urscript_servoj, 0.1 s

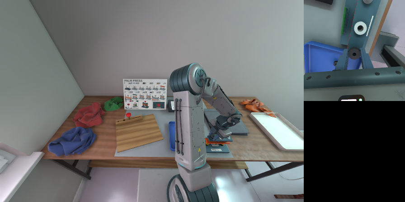R joints -15 38 -70 129 51 49 165, 345 -247 939, 0 0 -100, -96 -30 0, 27. Torso joints 535. Base. Head 0 42. Camera 7 150 1553, 74 0 -67, 0 -100 0
servoj([-0.2655, 0.6683, -1.2131, 2.2480, 0.8851, 0.8482, 2.8720])
rq_move(192)
set_torso([0.535])
set_base([0.000, 0.000, 0.0000])
set_head([0.0024, 0.7335])

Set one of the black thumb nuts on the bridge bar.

servoj([-0.2654, 0.6683, -1.2126, 2.2480, 0.8847, 0.8477, 2.8702])
rq_move(255)
set_base([0.000, 0.000, -0.0004])
